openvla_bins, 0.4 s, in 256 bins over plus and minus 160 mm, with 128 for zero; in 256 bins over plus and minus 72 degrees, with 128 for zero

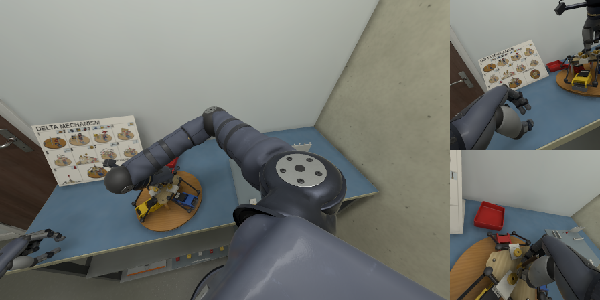R -253 137 614, -9 66 75, 52 -61 60, 2, tips 15 34 124, 16 58 125, 7 45 63, -10 42 56, -22 42 51. L -544 306 484, 27 34 90, 19 90 -40, 16, tips 15 -31 124, 24 -62 125, 6 -63 125, -10 -40 66, -21 -39 59. Base. Head -55 46. Camera 662, 0 -70 -72

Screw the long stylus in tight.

129 128 128 128 128 128 15 126 118 130 127 137 131 128 128 128 128 128 128 128 128 128 128 128 128 128 128 128 44 128 128 128 128 128 128 128 128 128 128 128 128 128 128 128 128 128 128 128 128
